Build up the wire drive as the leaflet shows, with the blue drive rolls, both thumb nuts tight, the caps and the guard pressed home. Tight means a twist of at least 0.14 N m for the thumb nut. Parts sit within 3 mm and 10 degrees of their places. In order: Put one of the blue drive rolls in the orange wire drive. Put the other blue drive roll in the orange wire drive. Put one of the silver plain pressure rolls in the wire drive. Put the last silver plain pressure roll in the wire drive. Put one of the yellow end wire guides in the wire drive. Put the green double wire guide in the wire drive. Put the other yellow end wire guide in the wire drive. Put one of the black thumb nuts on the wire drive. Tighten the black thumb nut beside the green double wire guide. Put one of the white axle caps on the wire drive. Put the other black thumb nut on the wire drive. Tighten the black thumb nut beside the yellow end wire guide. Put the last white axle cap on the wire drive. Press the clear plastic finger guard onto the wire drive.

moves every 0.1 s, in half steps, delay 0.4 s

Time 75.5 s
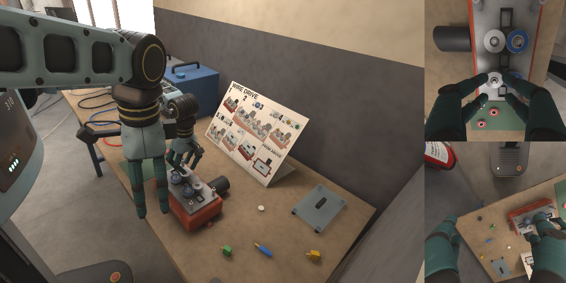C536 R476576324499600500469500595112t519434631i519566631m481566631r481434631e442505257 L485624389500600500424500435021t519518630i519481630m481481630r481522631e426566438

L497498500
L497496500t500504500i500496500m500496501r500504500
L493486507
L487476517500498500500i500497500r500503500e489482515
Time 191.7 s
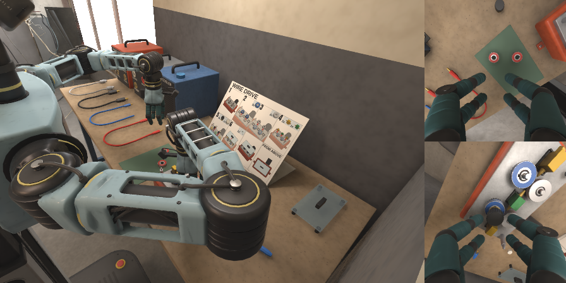C536 R494626369512599500514498599036t519474631i519527631m481525631r481474631e512563297 L451613442500600500503500400028t519522631i519478631m481479631r481522631e379568466

hold
hold
Rt500507500i500494500m500494500r500506500
Rt500513500i500488500m500488500r500512500
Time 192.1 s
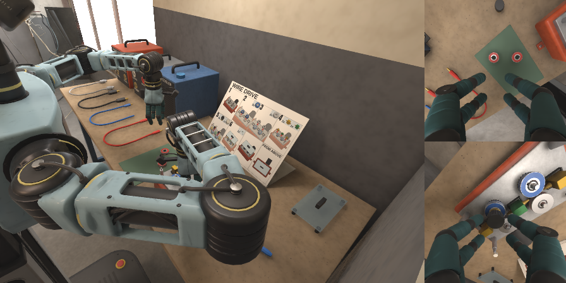C536 R494628370512599503495498600036t519474631i519527631m481525631r481474631e512564296 L451613442500600500503500400028t519522631i519478631m481479631r481522631e379568466

R497498500i500488500r500512500
Rt500504500i500495500m500495500r500505500
Rt500504498i500497499r500501499
Rt500508496i500491496m500494497r500506497
Rt500513495i500484494m500488495r500512495
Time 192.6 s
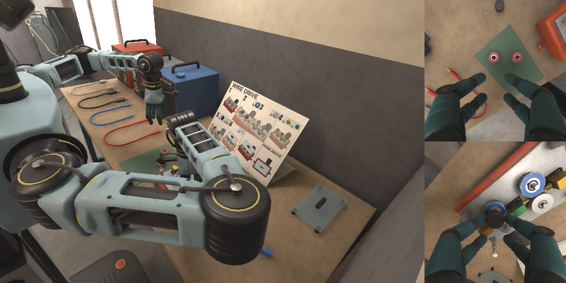C536 R494628370512599503495498600023t519482632i519520631m481519631r481481631e512564296 L451613442500600500503500400028t519522631i519478631m481479631r481522631e379568466

Rt500514495i500481493m500485494r500514494
Ri500482493m500490495
Rm500494497
Rr500505498
R499498498500504500500m500495498
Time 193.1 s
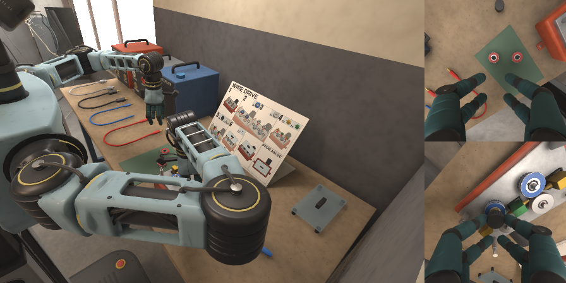C536 R494628370512599503495498600020t519483631i519519631m481507628r481493627e512564296 L451613442500600500503500400028t519522631i519478631m481479631r481522631e379568466

R499498498500512500500
R498498497500526500500
R498498494500538500500
R498498494500548500500
R499498491500552500500e500494507
R497498492500554500500
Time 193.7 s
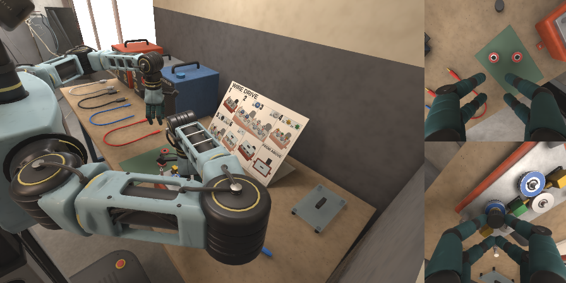C536 R494628369512599502501498600020t519483631i519519631m481506627r481494627e512564296 L451613442500600500503500400028t519522631i519478631m481479631r481522631e379568466

R496498491500556500500
R494498492500556500500
R494498492500556500500
R494498492500554500500
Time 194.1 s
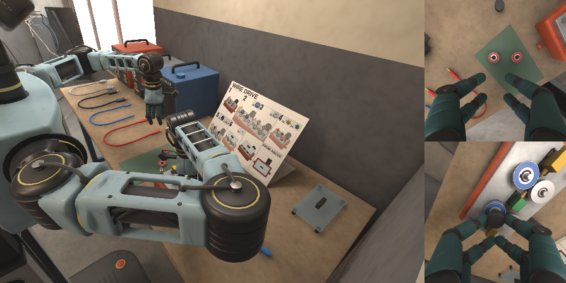C536 R494628368512599499527498596020t519483631i519519631m481506627r481494627e512564297 L451613442500600500503500400028t519522631i519478631m481479631r481522631e379568466

R494498492500554500500
R493498493500554500500
R494498495500556500500
R494498495500556500500
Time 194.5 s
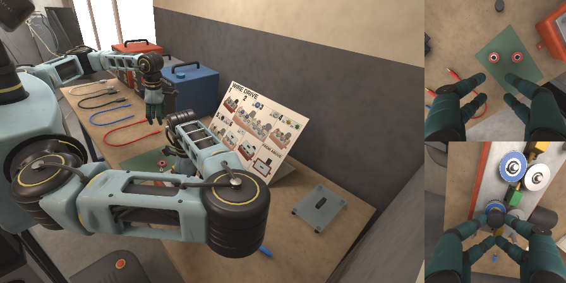C536 R493628367511599495555498583020t519483631i519519631m481506627r481494627e512564298 L451613442500600500503500400028t519522631i519478631m481479631r481522631e379568466

R495498496500554500500
R495498496500554500500e501494504
R495498496500554500500
R495498496499556498500
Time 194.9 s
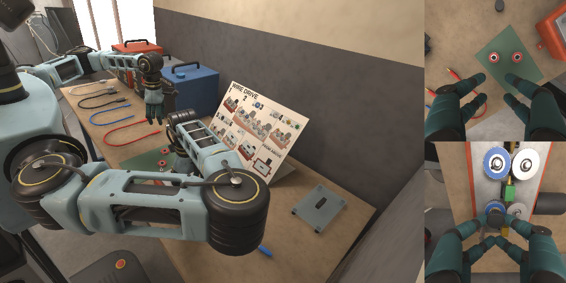C536 R492628366509599492578498563020t519483631i519519631m481506627r481494627e512564299 L451613442500600500503500400028t519522631i519478631m481479631r481522631e379568466

R495496496500556497500
R495496496502556499500
R494496499502554499500
R494496499500554500500
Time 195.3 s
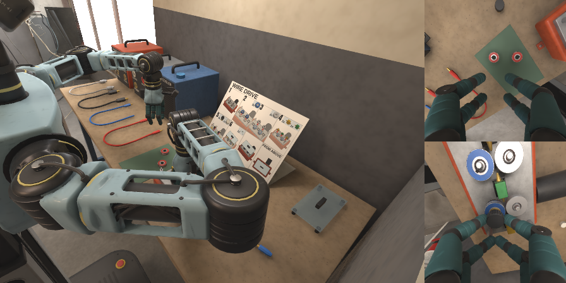C536 R491628365506599489592498540020t519482632i519519631m481506627r481494627e512564300 L451613442500600500503500400028t519522631i519478631m481479631r481522631e379568466

R493498500500554500500
R493498500500556500500
R493498500502556499500
R493498500502556499500
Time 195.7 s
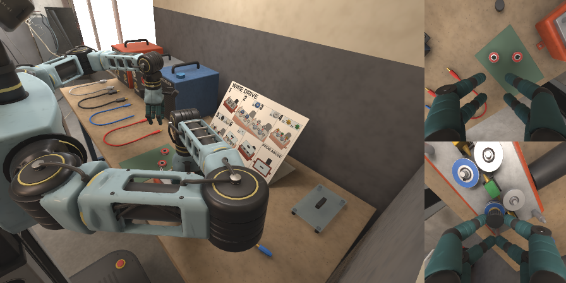C536 R490628365503599487600498507020t519482632i519518631m481506627r481494627e512564300 L451613442500600500503500400028t519522631i519478631m481479631r481522631e379568466

R493498500502556499500
R494498502500556500500e500498500
R494498502500554500500
R494498502500554500500
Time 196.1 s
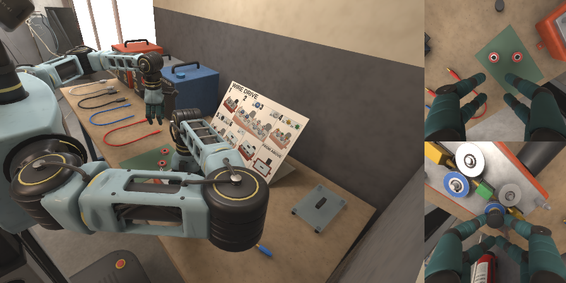C536 R489628365499599487597498476020t519482632i519518631m481506627r481494627e512565300 L451613442500600500503500400028t519522631i519478631m481479631r481522631e379568466

R496500501502554499500
R496498501502556499500
R494498502502556499500
R495498504500556500500
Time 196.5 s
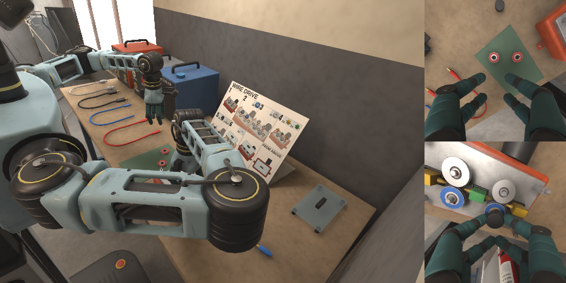C536 R487628365495599488587498451020t519482632i519518631m481506627r481494627e512565300 L451613442500600500503500400028t519522631i519478631m481479631r481522631e379568466

R495498504500554500500
R498498504500550500500e499494498
R500498503500542500500
R500498500500530500500
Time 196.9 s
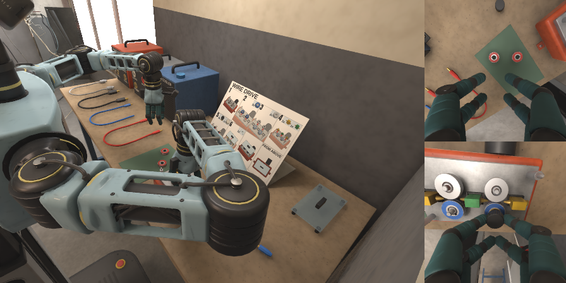C536 R486628366492599490565498424020t519482632i519518631m481506627r481494627e512565299 L451613442500600500503500400028t519522631i519478631m481479631r481522631e379567466

R500498500
hold
hold
hold
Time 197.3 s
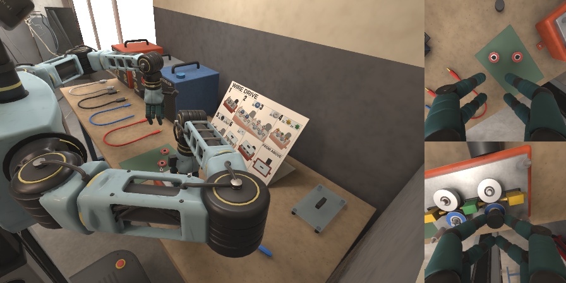C536 R486628367489599492547498412020t519482632i519518631m481506627r481494627e512565299 L451613442500600500503500400028t519522631i519478631m481479631r481522631e379568466

hold
R500498497499510498500
R502496499499518498500
R500498500500532497500
R498498501502542499500
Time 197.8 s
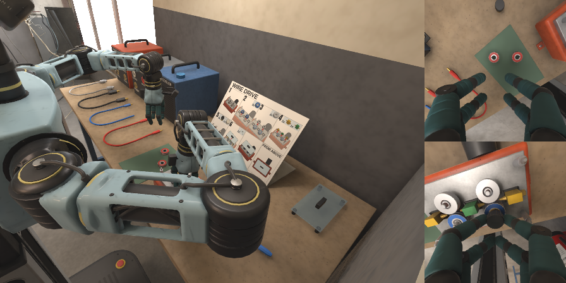C536 R485628367489599493542498409020t519482632i519518631m481506627r481494627e512565298 L451613442500600500503500400028t519522631i519478631m481479631r481522631e379568466

R500498503502550499500
R500498503500552500500
R501498504500554500500
R501498504500554500500
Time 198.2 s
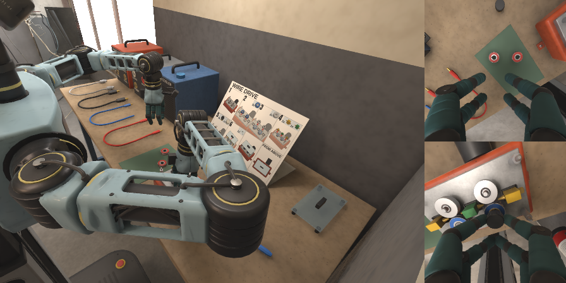C536 R485628368489599494532498405020t519482632i519518631m481506627r481494627e512565298 L451613442500600500503500400028t519522631i519478631m481479631r481522631e379568466

R504498505500554500500
R504498505500554500500
R504496505500556500500
R504496505499556498500e499492496
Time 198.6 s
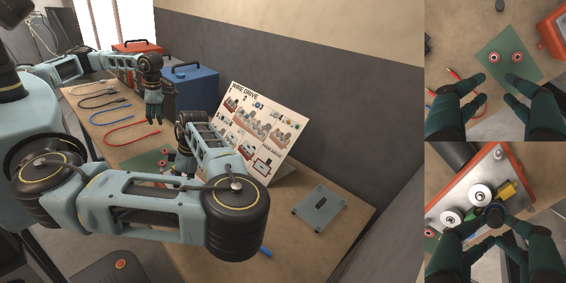C536 R485628369487599497503498400020t519482632i519518631m481506627r481494627e512565297 L451613442500600500503500400028t519522631i519478631m481479631r481522631e379568466

R504496505499554498500
R504496505500554497500
R504496502502554499500
R504496502502554499500
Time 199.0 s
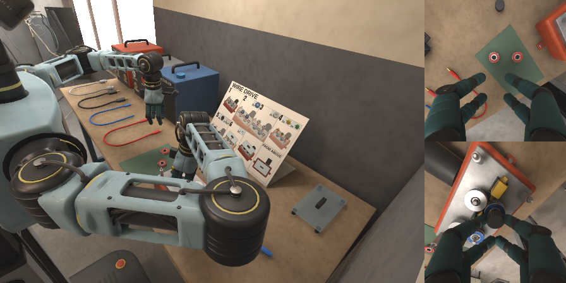C536 R485628370487599501473498404020t518482632i519518631m481506627r481494627e512566296 L451613442500600500503500400028t519522631i519478631m481479631r481522631e379568466

R504496502500554500500
R504496502500554500500
R504496502500554500500
R504496502499554498500
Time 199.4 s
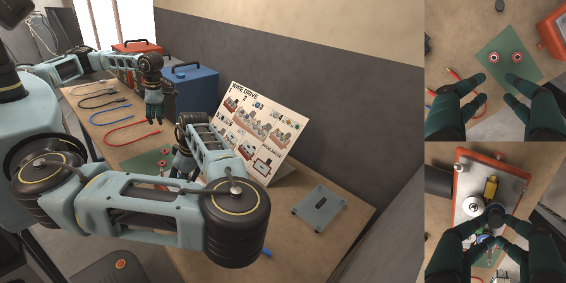C536 R486628372488599506442498419020t518483632i519519631m481506627r481494627e511565295 L451613442500600500503500400028t519522631i519478631m481479631r481522631e379568466

R506496501499554498500
R506496501500554500500e499494498
R506496501500554500500
R506496501500554500500
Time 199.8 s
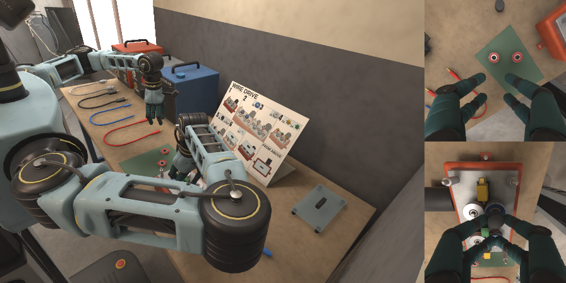C536 R486628373490599508423498437020t518483632i519519631m481506627r481494627e511565294 L451613442500600500503500400028t519522631i519478631m481479631r481522631e379568466

R504496499499554498500
R506496498499554498500
R506496498500554500500
R506496498500554500500
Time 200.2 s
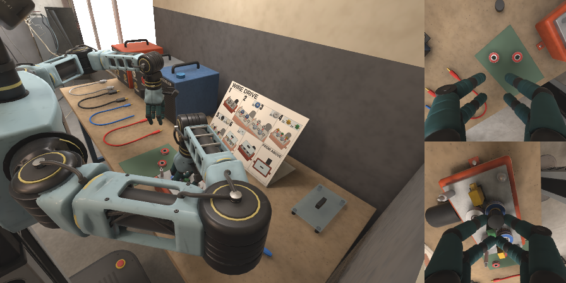C536 R488628373493599511406497466020t519483632i519519631m481506627r481494627e511565293 L451613442500600500503500400028t519522631i519478631m481479631r481522631e379567466

R506496498500554500500
R508498497500554500500i499482493
R508496497500554500500e500492503
R508496497500554500500
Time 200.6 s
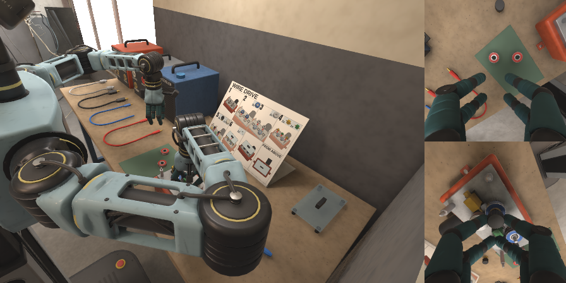C536 R489628374497599513400498496020t519483632i519519631m481506627r481494627e511565293 L451613442500600500503500400028t519522631i519478631m481479631r481522631e379567466

R505496496500554500500
R505496496499554498500i499481493
R505496496499554498500i499481493
R505496496500552500500i499481493
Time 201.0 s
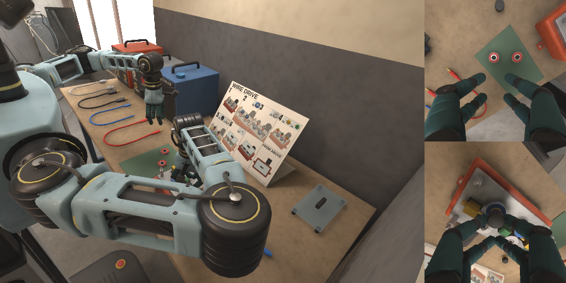C536 R491628374501599513404497526020t519484631i519519631m481506627r481494627e511564292 L451613442500600500503500400028t519522631i519478631m481479631r481522631e379567466

R502498496500546500500i499481493
R500498497500536500500t500512496i499481493
R500498500500522500500i499481493
Ri499481493
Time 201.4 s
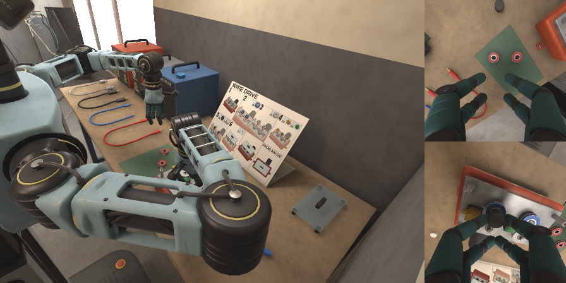C536 R492627373505599512416498554020t519484631i519519631m481506627r481494627e511564293 L451613442500600500503500400028t519522631i519478631m481479631r481522631e379567466

Ri499481492
hold
hold
R497496500t500509497i499486495m500496498r500504498
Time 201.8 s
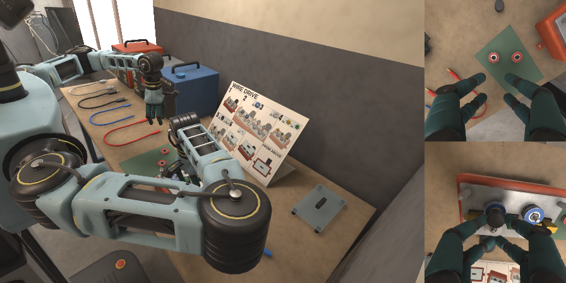C536 R492628373507599511425498567020t519483632i519519631m481506627r481494627e511564294 L451613442500600500502500400028t519522631i519478631m481479631r481522631e379567466

R497494500t500503499i500495498m500499499r500501499
Rt500499500i500501500m500501500r500499500
R497492500500498500500t500497500i500503500m500503500r500497500
R496490501500484500500t500495500i500505500m500505501r500495501
R494490502500466500500t500491499i500510499m500514502r500486502
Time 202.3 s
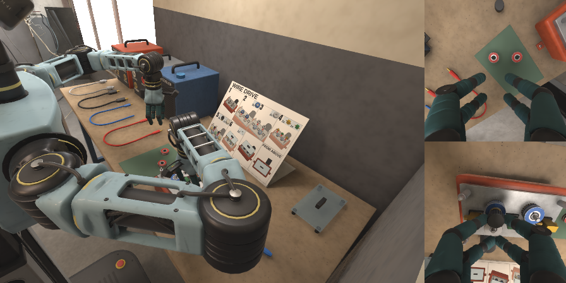C536 R492627373507599511426498567020t519483632i519519631m481507627r481494627e511564294 L451613442500600500503500400028t519522631i519478631m481479631r481522631e379567466

R491494501500442500500t500493499i500506500m500515503r500485503
R488496504500420500500t500497499i500502499m500513502r500487502e499496498
R485500503500406500500i500499500r500492502
R485500503500400500500m500504501
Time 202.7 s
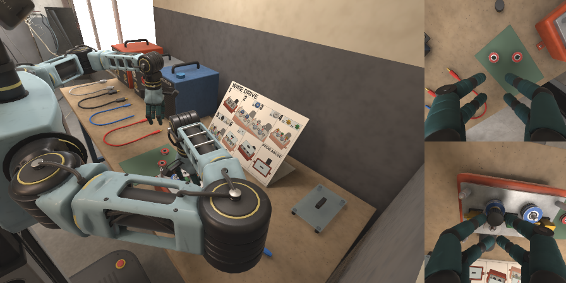C536 R492626373506599511423498563028t519478632i519523631m481510628r481490628e511564293 L451613442500600500503500400028t519522631i519478631m481479631r481522631e379567466

R483500500500398500500i500499500
R483498497500396500500m500502501
R484498495500396500500r500499500
R485498493500396500500
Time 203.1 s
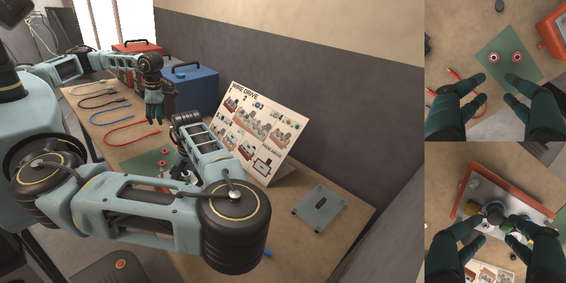C536 R490626374500599513402498518037t519474631i519527631m481524630r481475631e511564293 L451613442500600500503500400028t519522631i519478631m481479631r481522631e379567466

R487500492500396500500e501498509
R486500491500396500500
R487500489500398500500
R489500488500398500500
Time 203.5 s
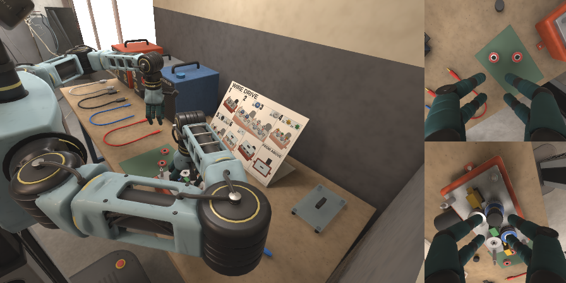C536 R487626373493599510408498461037t519474631i519527631m481526631r481474631e511565293 L451613442500600500503500400028t519522631i519478631m481479631r481522631e379567466

R492500486500398500500
R494500485500396500500
R495498486500396500500e503496515
R498498487500396500500
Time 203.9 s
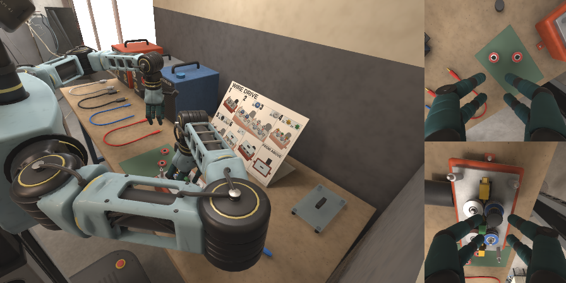C536 R486626371489599505444498417037t519474631i519527631m481526631r481474631e511565295 L451613442500600500503500400028t519522631i519478631m481479631r481522631e379568466

R501498487500398500500
R501498487500398500500
R502498486500396500500
R504496485500396500500
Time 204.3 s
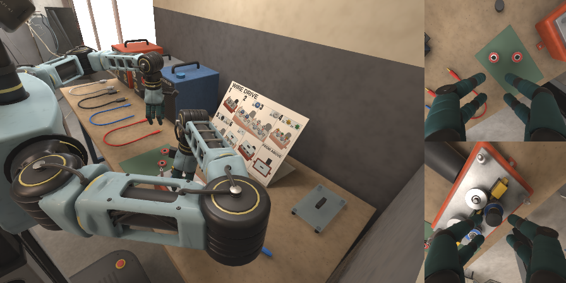C536 R485626369488599499491498400037t519474631i519527631m481526631r481474631e512565296 L451613442500600500503500400028t519522631i519478631m481479631r481522631e379568466

R507498485500396500500e501494509
R508498487500398500500
R510500490500398500500
R511500492500396500500
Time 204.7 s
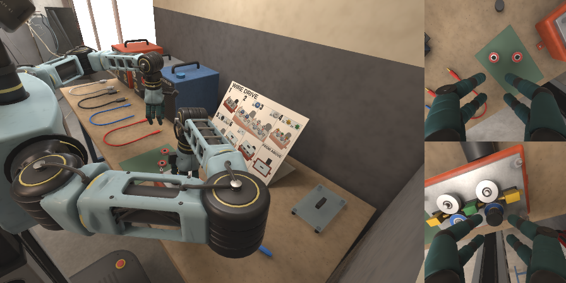C536 R486626367491599491553498415037t519474631i519527631m481526631r481474631e512565299 L451613442500600500503500400028t519522631i519478631m481479631r481522631e379568466

R513500493500396500500
R512498496500396500500
R512498496500398500500e500494503
R513498498500398500500
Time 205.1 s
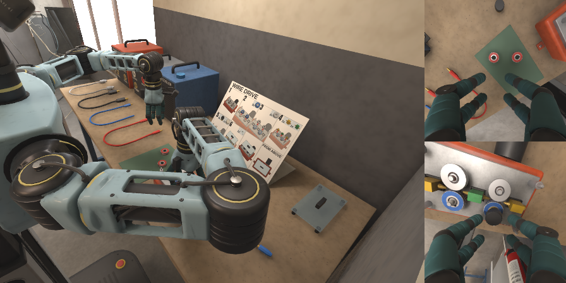C536 R488626365497599488591498458037t519474631i519527631m481526631r481474631e512564300 L451613442500600500503500400028t519522631i519478631m481479631r481522631e379568466

R513498501500398500500
R512498503500396500500
R512500506500396500500
R510500507500396500500
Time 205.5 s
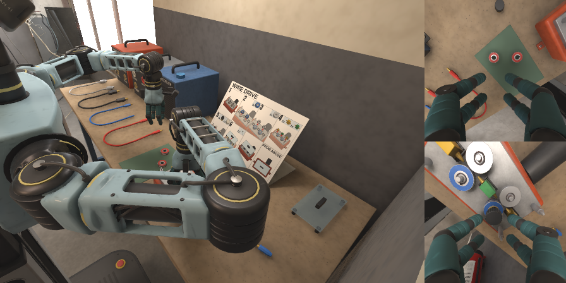C536 R491626365504599488599498515037t519474631i519527631m481526631r481474631e512564300 L451613442500600500503500400028t519522631i519478631m481479631r481522631e379568466

R509500509500398500500
R506500508500398500500e497496492
R504502512502396499500
R504504512502400499500
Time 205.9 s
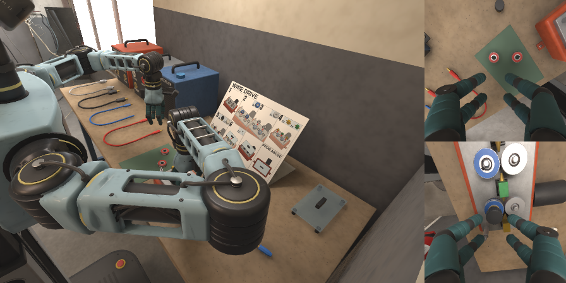C536 R493626366509599492575498567037t519474631i519527631m481526631r481474631e512564299 L451613442500600500503500400028t519522631i519478631m481479631r481522631e379568466

R503506510500412500500
R500508507499432498500
R498508504500456500500
R498504501
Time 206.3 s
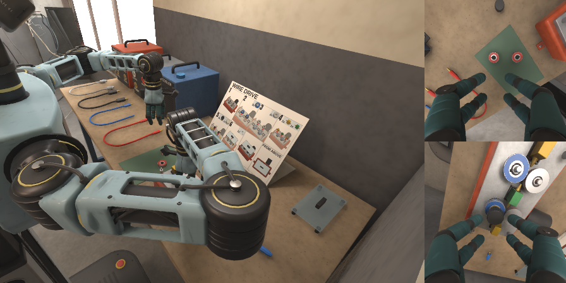C536 R494626368512599499526498596037t519474631i519527631m481526631r481474631e512564297 L451613442500600500503500400028t519522631i519478631m481479631r481522631e379568466

hold
hold
hold
hold
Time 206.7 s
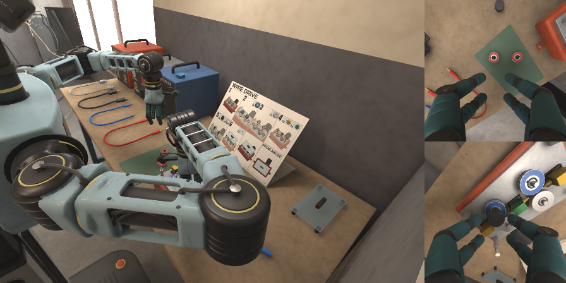C536 R494627369512599503496498600037t519474631i519527631m481526631r481474631e512565296 L451613442500600500503500400028t519522631i519478631m481479631r481522631e379568466

Rt500511500i500488500m500488500r500512500
hold
Rt500511500i500488500m500489500r500511500
Rt500500499i500497498m500497498r500502498
Rt499503498i500491496m500494497r500505497
Rt499507496i500485493m500489494r500510494
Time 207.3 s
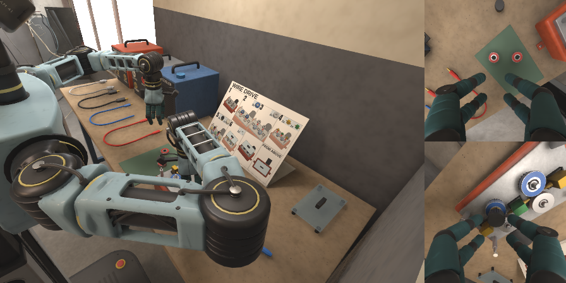C536 R494627369512599503495498600027t519479631i519522631m481522632r481479631e512565296 L451613442500600500503500400028t519522631i519478631m481479631r481522631e379568466

hold
Rt500510497i500483494m500490496r500510497
Rm500495498
Rr500505499
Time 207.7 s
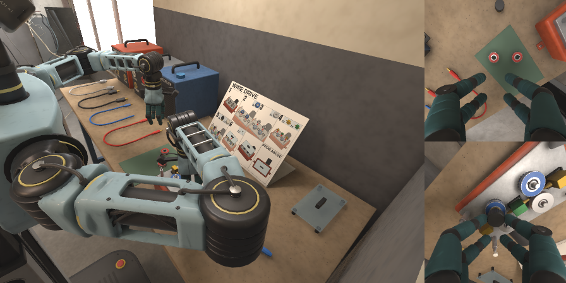C536 R494628370512599503495498600021t519482630i519519631m481513630r481486629e512565296 L451613442500600500503500400028t519522631i519478631m481479631r481522631e379568466

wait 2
R498500497500508500500
R498500497500518500500
R496500495500532500500
R495498494499542498500
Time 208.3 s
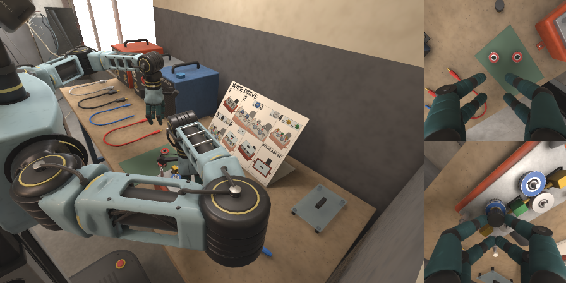C536 R494628370512599503495498600020t519483630i519519631m481506627r481494627e512565296 L451613442500600500503500400028t519522631i519478631m481479631r481522631e379568466

R495498494499550498500
R495498494500552500500
R495498494500554500500
R495498494500554500500e501494509
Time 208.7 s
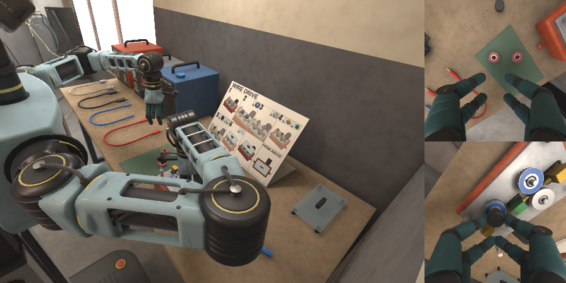C536 R494628369512599502507498600020t518483630i519519631m481506627r481494627e512565296 L451613442500600500503500400028t519522631i519478631m481479631r481522631e379568466

R495498494500554500500
R495498494500554500500
R494498495500556500500
R494500495502556499500i499484494
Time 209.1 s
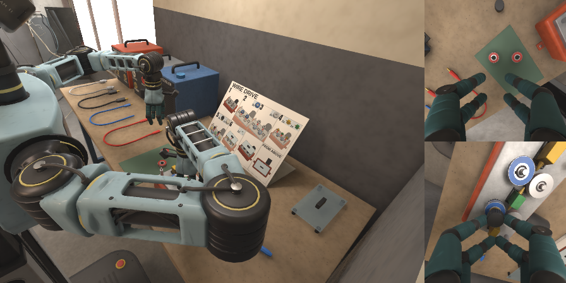C536 R494628368512599498535498594020t518483630i519518631m481506627r481494627e512565297 L451613442500600500502500400028t519522631i519478631m481479631r481522631e379568466

R494500495500556500500i499485494
R492500496500554500500i499485494
R492498496500554500500i499485494
R493498497500554500500i498485494
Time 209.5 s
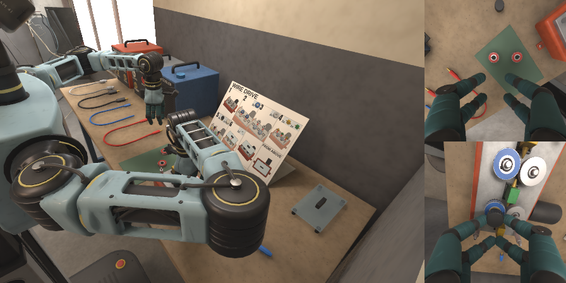C536 R493628366511599494565498576020t518482631i519518631m481506627r481494627e512565299 L451613442500600500503500400028t519522631i519478631m481479631r481522631e379568466

R493500497500554500500i498485494
R493500497499554498500i498485495
R493500497500556497500i498485495
R492498499502556499500i498486495e499496506
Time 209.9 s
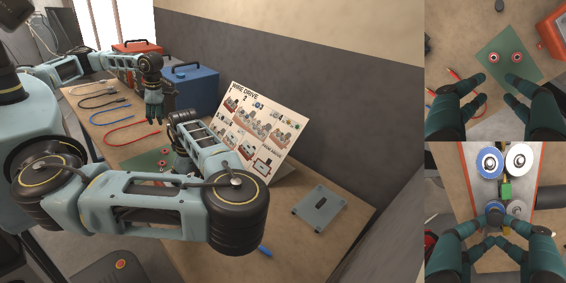C536 R492628365508599491585498553020t518482631i519518631m481506627r481494627e512565299 L451613442500600500503500400028t519522631i519478631m481479631r481522631e379568466

R492500499500556500500i498486495
R492500499500554500500i498486495
R492500499500554500500i498486495
R493498500500554500500i498486495
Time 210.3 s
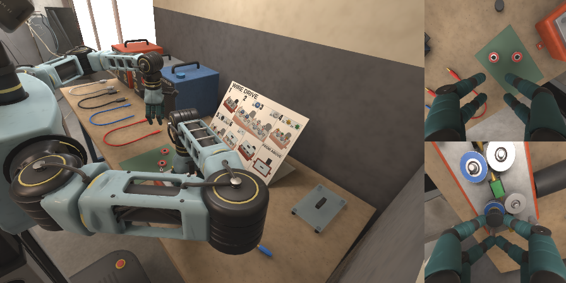C536 R491628365506599488596498529020t518482631i519517631m481506627r481494627e512565300 L451613442500600500503500400028t519522631i519478631m481479631r481522631e379568466

R493498500500556500500i498486494
R493500500500556500500i498486495
R493500500502556499500i498486495
R494500502502554499500i497486495
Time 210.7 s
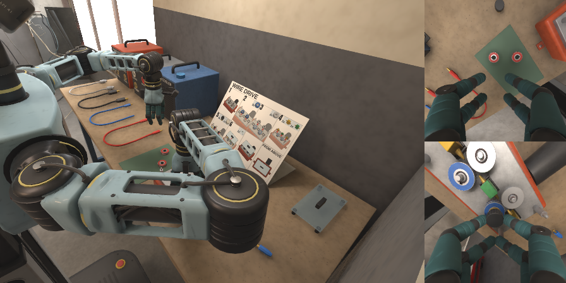C536 R490628365501599487600498495020t518482631i519517631m481506627r481494627e512565300 L451613442500600500503500400028t519522631i519478631m481479631r481522631e379568466

R494500502500554500500t501511496i497486495
R494500502500554500500i497486495
R494500505500556500500i497486495e500494500
R494500505500556500500i497486495
